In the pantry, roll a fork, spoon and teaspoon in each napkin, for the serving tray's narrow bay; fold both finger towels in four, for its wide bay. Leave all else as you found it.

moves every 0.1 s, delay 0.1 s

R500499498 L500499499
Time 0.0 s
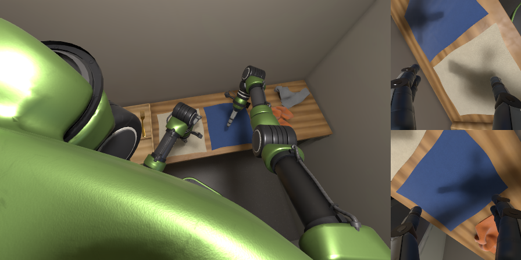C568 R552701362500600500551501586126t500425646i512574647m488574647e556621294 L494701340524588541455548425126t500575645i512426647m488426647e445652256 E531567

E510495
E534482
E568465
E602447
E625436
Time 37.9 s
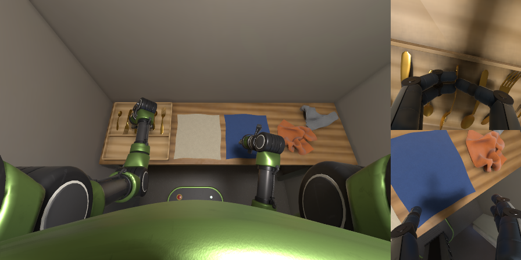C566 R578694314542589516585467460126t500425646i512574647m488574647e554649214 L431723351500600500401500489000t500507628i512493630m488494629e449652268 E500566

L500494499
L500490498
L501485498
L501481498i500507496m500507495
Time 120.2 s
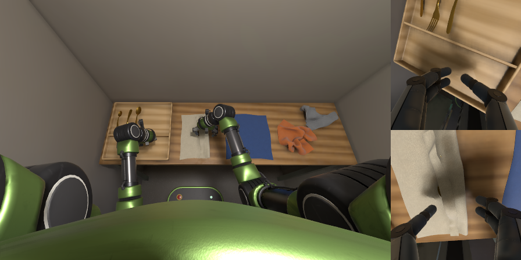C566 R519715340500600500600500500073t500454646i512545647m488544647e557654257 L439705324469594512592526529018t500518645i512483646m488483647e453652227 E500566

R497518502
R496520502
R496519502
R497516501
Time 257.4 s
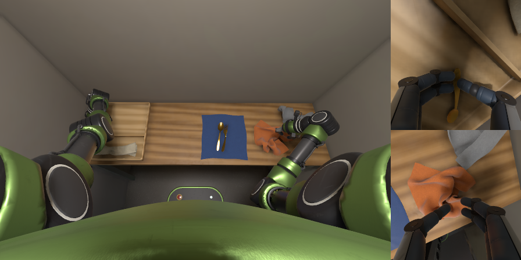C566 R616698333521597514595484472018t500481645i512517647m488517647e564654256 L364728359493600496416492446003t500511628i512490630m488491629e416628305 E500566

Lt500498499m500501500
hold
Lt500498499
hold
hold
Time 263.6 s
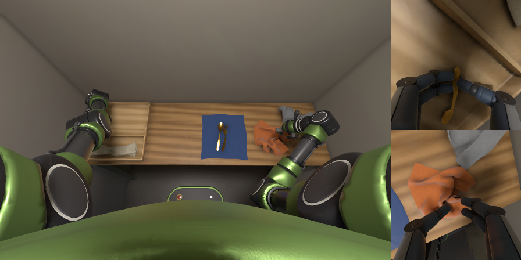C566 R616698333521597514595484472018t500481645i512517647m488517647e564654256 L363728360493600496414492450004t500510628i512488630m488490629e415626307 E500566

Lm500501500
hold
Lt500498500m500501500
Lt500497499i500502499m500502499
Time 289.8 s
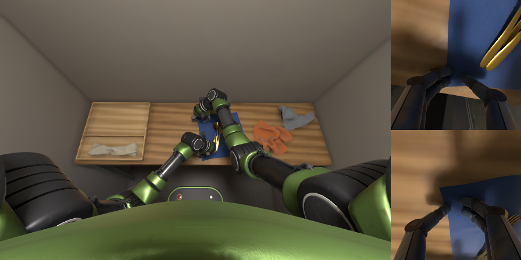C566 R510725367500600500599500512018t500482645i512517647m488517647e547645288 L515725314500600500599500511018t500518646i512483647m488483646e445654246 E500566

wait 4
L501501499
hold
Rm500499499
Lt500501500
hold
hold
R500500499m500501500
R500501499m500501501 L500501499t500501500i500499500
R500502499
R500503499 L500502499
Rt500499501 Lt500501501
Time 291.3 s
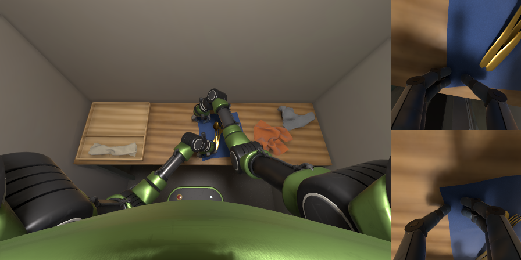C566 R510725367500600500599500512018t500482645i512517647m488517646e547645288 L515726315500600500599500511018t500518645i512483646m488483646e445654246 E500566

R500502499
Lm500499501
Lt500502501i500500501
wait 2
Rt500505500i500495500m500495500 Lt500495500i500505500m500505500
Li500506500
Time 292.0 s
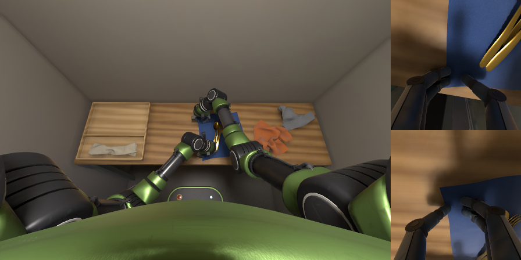C566 R510725367500600500599500512017t500483645i512517647m488517647e547644289 L516725315500600500599500511018t500518646i512483647m488483647e445654247 E500566

Rt500505500i500495500m500495500 Lt500494500m500505500
R501501499t500505500i500495500m500495500 Lt500495500i500505500m500505500
Rt500504500i500495500m500495500 Lt500495500i500505500m500505500
R501502498t500504500i500495500m500495500 L499502499t500495500i500505500m500505500
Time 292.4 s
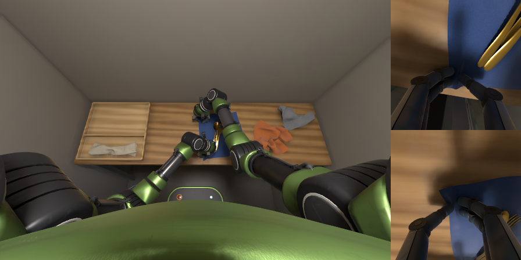C566 R510725367500600500599500512007t500488645i512512647m488512647e546644289 L516725315500600500599500511007t500512646i512489647m488488647e445654246 E500566

Rt500504500i500495500m500495500 Lt500495500i500505500m500505500
R500502498t500504500i500495500m500495500 Lt500495500i500505500m500505500
Rt500504500i500495500m500495500 Lt500495500i500505500m500505500
Rt500505500i500494500m500495500 Lt500495500i500506500m500506500
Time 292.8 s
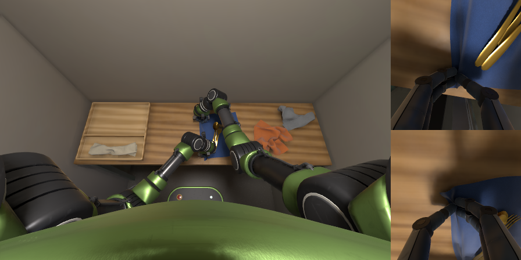C566 R510725367500600500599500512000t500493645i512507647m488507647e547645289 L516725315500600500599500511000t500507646i512494647m488493647e445654246 E500566

Rt500501500i500494500m500494500 Lt500498499i500502499m500502499
Rt500504498i500496498m500496498 Lt500494497i500505497m500505497
Rt500508497i500493497m500493497 Lt500490495i500508496m500508496
Rt500511495i500492496m500492496 Lt500489496i500509497m500509497
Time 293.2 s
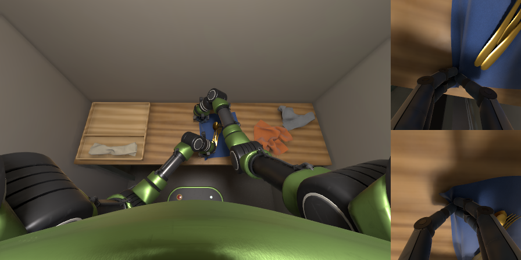C566 R510725367500600500599500512000t500493646i512505648m488504648e547645289 L516725315500600500599500511000t500506646i512495647m488495647e445654247 E500566

Lt500490496
Li500508497
hold
hold
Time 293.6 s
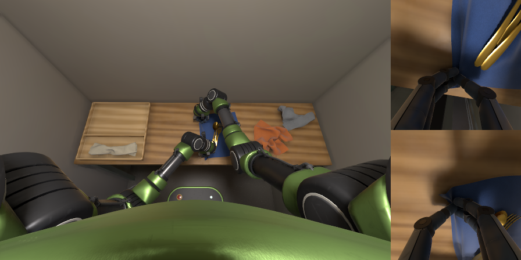C566 R510725367500600500599500512000t500494646i512505647m488504647e547645289 L516725315500600500599500511000t500504646i512497647m488496647e445654247 E500566

R502496499t500511495i500490496m500491496 L501496499t500490495i500509496m500509496
R503489500t500516492i500487494m500487494 L502489499t500485492i500512494m500512494
R505482501499501500500t500518491i500486493m500486493 L504482499t500483491i500514493m500514493
R505479501i500486493 L504479499
R504484499 L503484499
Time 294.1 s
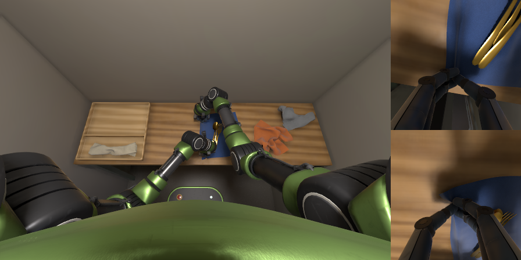C566 R511722367500600500599500512000t500495645i512503647m488503647e547645287 L516722315500600500599500511000t500502645i512498647m488498646e445654246 E500566

R502491499500500500500 L502490499m500512494
hold
Lt500503501i500498500m500498500
hold
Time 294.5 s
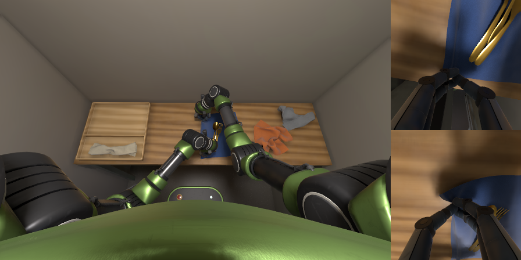C566 R512719367500600500599500511000t500495645i512503647m488503647e547645287 L517719315500600500599500511000t500502645i512498647m488497646e445654246 E500566

Lm500499500
Lt500498499i500503499m500503499
Lt500495497i500505498m500505498
hold
Lt500496498i500504498
Lt500494497i500505497m500505497
Lt500493497i500506497m500506497
Li500506497m500506497
Lt500491496i500507497m500507497
Lt500492496
Li500506497m500506497
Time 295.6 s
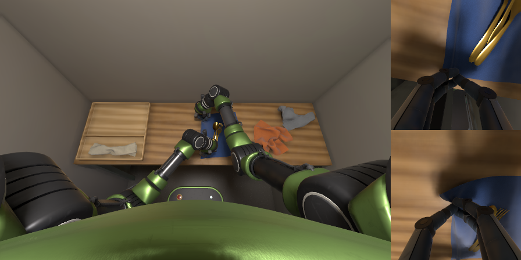C566 R512719367500600500599500511000t500495645i512503647m488503647e547645287 L517719315500600500599500511000t500502644i512497646m488497646e445654246 E500566

Lt500494497
Lt500493496
hold
Lt500492496i500507497m500507497
Lt500490495i500508496m500508496
Lm500509496
Lm500508496
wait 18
R502497499 L502497499500500501500
R504493499500500501500 L504495500
R508489499 L508490500500500502500
R511485499500501502500 L511487500
R513484500500501503500 L513484500500500502500
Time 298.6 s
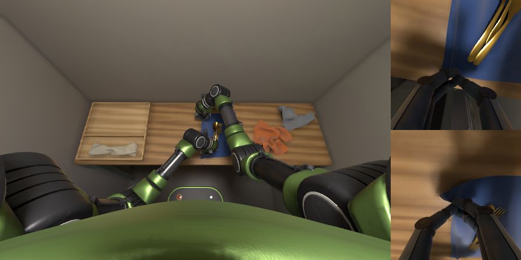C566 R513718367499600500599501511000t500495645i512503647m488503647e548646286 L518718315499600500599501511000t500502644i512497646m488497646e446654247 E500566

R515483500 L514484500500500503500
R515483500500500503500 L515485500500500503500
R516484500500500503500 L516486501500500503500
R517485500500500504500 L517486501500500503500
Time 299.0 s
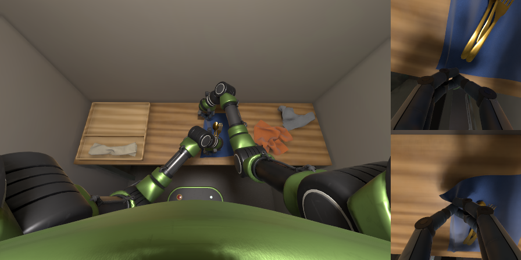C566 R517713367496600500599504511000t500495645i512503647m488503647e550646285 L522713315496600500599504511000t500502644i512497646m488497646e448654250 E500566

R517487500500500504500 L517487500500500504500
R515490500 L516489500
R513492500500500502500 L513492500500500503500
L508495500
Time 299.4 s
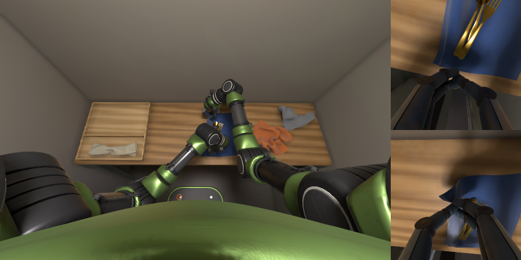C566 R522709368492600500599508510000t500495645i512503647m488503647e552647284 L527709316492600500599507511000t500502644i512497646m488497646e452654253 E500566

hold
hold
hold
hold
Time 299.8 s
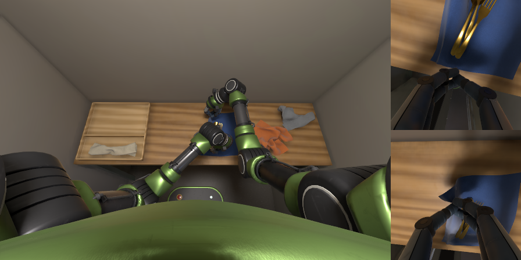C566 R524708368491600500599509510000t500495645i512503647m488503647e553647284 L529708316491600500599509511000t500502644i512497646m488497646e453654255 E500566

hold
hold
hold
hold
hold
hold
hold
R500499499
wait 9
R496501499 L495500499500501499500t500492496i500507497m500507497
R492504498500500499500 L490502499500501498500t500501499i500498499m500498499
R486509496500500498500 L482505499500502496500t500514501i500486501m500486501
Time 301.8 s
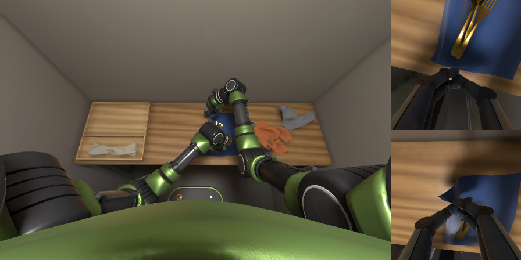C566 R524708368491600500599509510000t500495645i512503647m488503647e553647284 L529708316491600500599509511000t500502644i512497646m488497646e453654255 E500566

R482513495500500497500 L476507498500502495500t500519502i500481501m500484501
R480516494500500496500 L473510498500503494500t500518502m500483501
R479517494500501496500 L473512498500503495500
R480519493500501496500 L475515499500503496500m500495500
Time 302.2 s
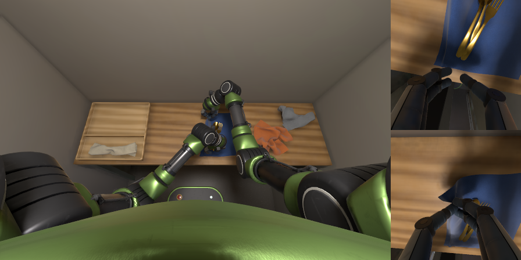C566 R519711367494600499599506510000t500495645i512503647m488503647e551647284 L523710316496600500600504509019t500519646i512482647m488483646e449654251 E500566

R482520493501501496500 L478517500500503497500
R486519494501501497500 L483517500500503499500
R489515495501501498500 L487515500
L492510500500502500500
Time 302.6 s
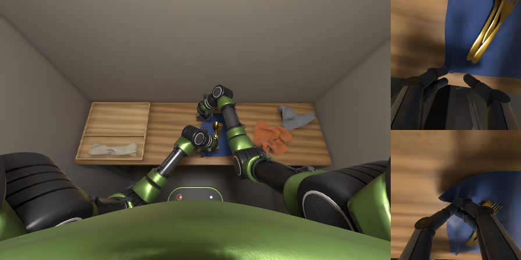C566 R514717365498600500600502509000t500495645i512503647m488503647e549647284 L516715316500600500600500505028t500523646i512478647m488478646e446654247 E500566

R497504498 L496505500
hold
hold
hold
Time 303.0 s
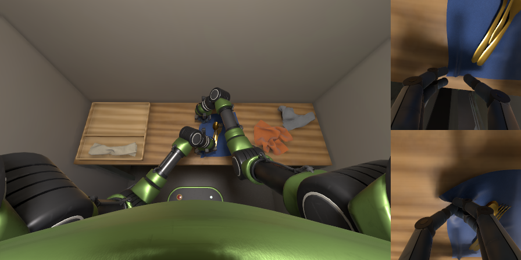C566 R512720365499600500600501509000t500495645i512503647m488503647e548647284 L514718316500600500600500504028t500523646i512478647m488478646e445654246 E500566

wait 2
L501502499
L502505499
L504509500
L505512501500501500500
L506514501
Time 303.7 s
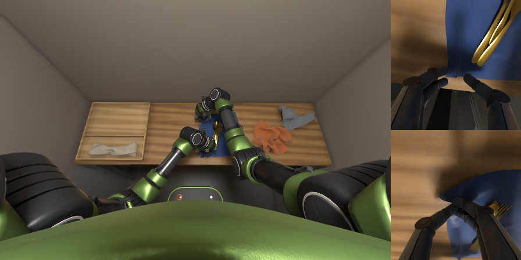C566 R512720365499600500600501509000t500495645i512503647m488503647e548647284 L514719316500600500600500504028t500523646i512478647m488478646e445654247 E500566

L505514501
L504513500500501500500
L502510501
L501507500
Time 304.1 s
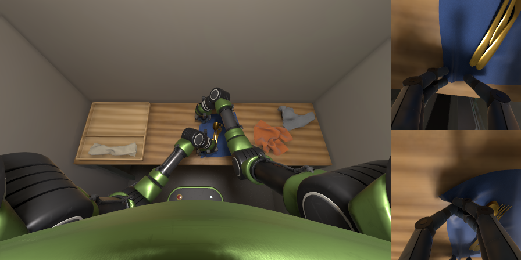C566 R512720365499600500600501509000t500495645i512503647m488503647e548647284 L516723317500600499600500503028t500523646i512478647m488478646e447654249 E500566

hold
hold
hold
hold
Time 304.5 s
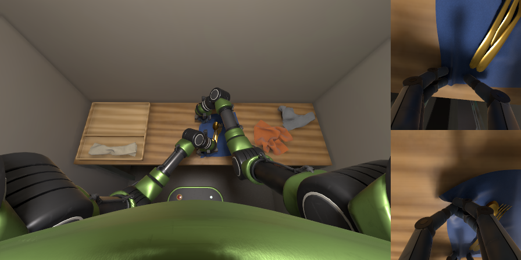C566 R512720365499600500600501509000t500495645i512503647m488503647e548647284 L516725317500600499600500502028t500523646i512478647m488478646e447654249 E500566

L500500499
L500501499
L500502499
L500503499
L500504499
L500503499
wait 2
Lt500499500i500502500m500501500
Lt500495500i500505500m500505500
L499502499
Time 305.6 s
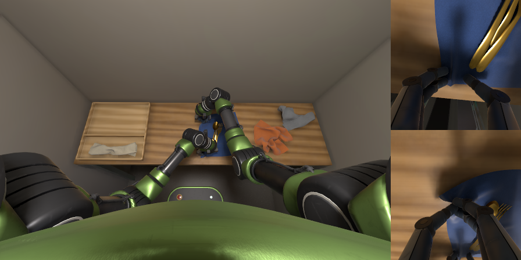C566 R512720365499600500600501509000t500495645i512503647m488503647e548647284 L516726317500600500600500502027t500522645i512478646m488478646e447654250 E500566

L499502499t500495500i500505500
Lt500495500i500504500m500504500
Lt500495500i500504500m500504500
Lt500495500i500504500m500504500
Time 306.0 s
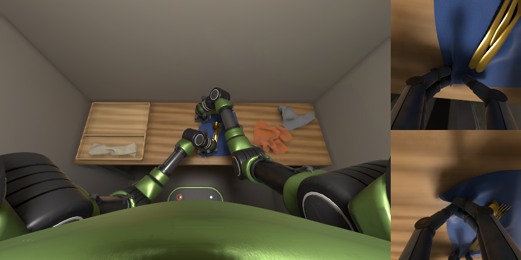C566 R512720365499600500600501509000t500495645i512503647m488503647e548647284 L516726317500600500600500502018t500518645i512483646m488483646e447654249 E500566

Lt500495500i500504500m500504500
Lt500495500i500504500m500504500
L499503498t500495500i500504500m500504500
Lt500495500i500504500m500504500
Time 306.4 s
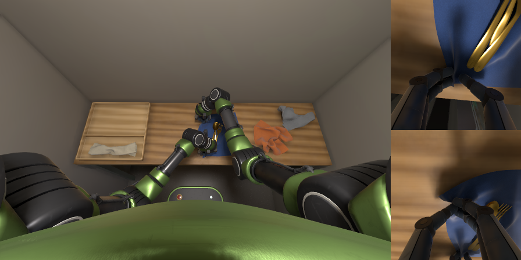C566 R512720365499600500600501509000t500495645i512503647m488503647e548647284 L516726317500600500600500502009t500513646i512488646m488488646e447654249 E500566

Lt500495500i500504500m500504500
Lt500495500i500504500m500504500
Lt500495500i500504500m500504500
Lt500495500i500504500m500504500
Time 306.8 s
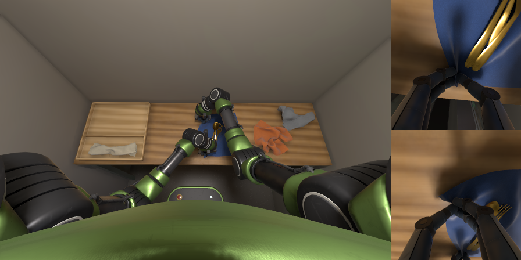C566 R512720365499600500600501509000t500495645i512503647m488503647e548647284 L517726317500600500600500502000t500509646i512492646m488492646e447654250 E500566

Lt500494500i500505500m500505500
Lt500496500i500505500m500505500
Lt500499499i500506499m500506499
Lt500494497i500504498m500504498
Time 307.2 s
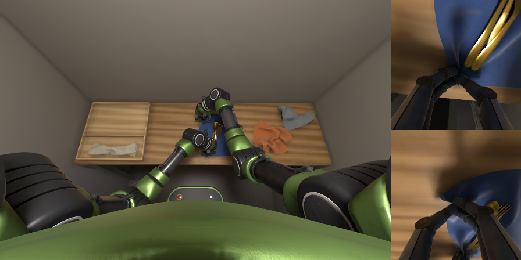C566 R512720365499600500600501509000t500495645i512503647m488503647e548647284 L517725318500600500600500502000t500507647i512494648m488494648e447654250 E500566

Lt500490496i500507497m500507497
L499502498t500485493i500510495m500510495
L499500498t500480490i500514493m500514493
L499496498t500480490
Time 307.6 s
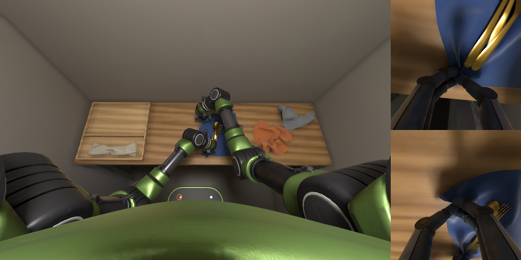C566 R512720365499600500600501509000t500495645i512503647m488503647e548647284 L517725318500600500600500502000t500507646i512495647m488495647e447654250 E500566

L500491498
L501487498501499500500
L501485498
L501486498
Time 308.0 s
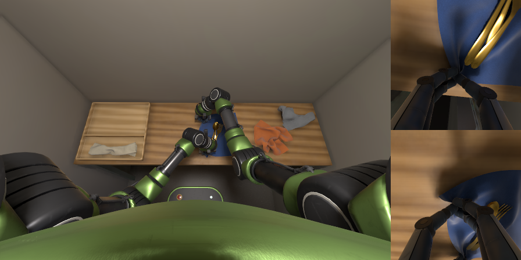C566 R512720365499600500600501509000t500495645i512503647m488503647e548647284 L517723317500600500600500503000t500505646i512495647m488495647e447654249 E500566

L501489498500499500500
L501493499
hold
hold
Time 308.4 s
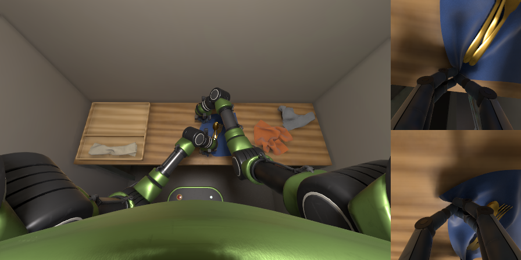C566 R512720365499600500600501509000t500495645i512503647m488503647e548647284 L517720317500600500600500503000t500505646i512495647m488495647e447654248 E500566

hold
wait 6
R503496499 L502497499500500501500
R506493500 L504493499
R510488501500501501500 L507489499500500502500
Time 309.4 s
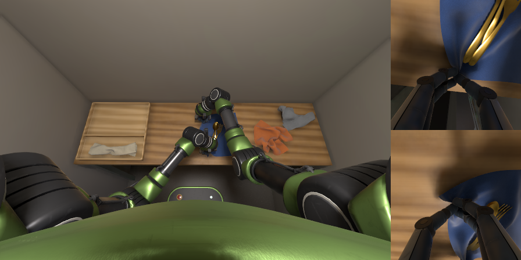C566 R512720365499600500600501509000t500495645i512503647m488503647e548647284 L517719317500600500600500504000t500505646i512495647m488495647e447654248 E500566

R513484502500501502500 L510486498500500502500
R516482503499502503500 L513485498500500503500
R518482503499502503500 L515484498500500503500
R519483503499502503500 L516485499500500503500
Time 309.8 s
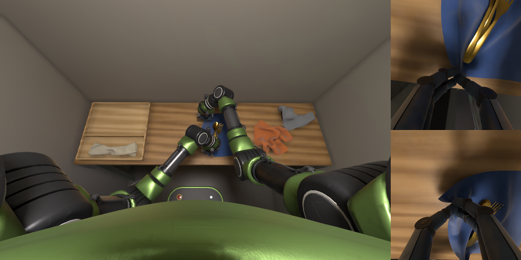C566 R516716365497600500600503508000t500495645i512503647m488503647e550647283 L520716317497600500600503504000t500505646i512495647m488495647e448654250 E500566

R520483503500502503500 L517486499500500504500
R521485503500502504500 L518488499500500504500
R521486502500502505500 L519489498500500505500
R519489502500502504500 L517491498500500504500
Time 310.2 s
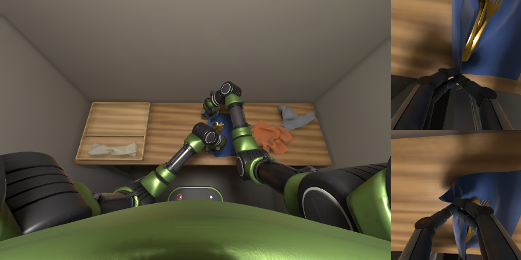C566 R522711367494600500600506506000t500495645i512503647m488503647e552648282 L525711317493600500600507503000t500505646i512495647m488495647e451654253 E500566

R515491501500502503500 L513493498500500503500
R509494500500501502500 L508496498500500502500
R504496500
hold
